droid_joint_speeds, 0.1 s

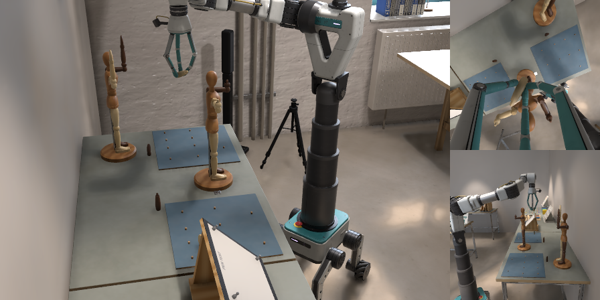R joints 107 37 -86 79 100 -106 -131, 652 -246 429, 0 0 -100, -100 9 0, 12, tips 0 -23 200, 6 4 200, -6 4 200. Torso joints 490. Base. Camera 1920 975 1050, -69 -56 -47, -63 78 0

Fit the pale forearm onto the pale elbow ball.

[-0.12, 0.12, 0.18, -0.04, 0.26, 0.14, -0.09, 1.00, 0.000, 0.000, 0.000, 0.000, 0.000, 0.000, 0.000, 0.000, 0.000, 0.000, 0.000, 0.000, 0.00]
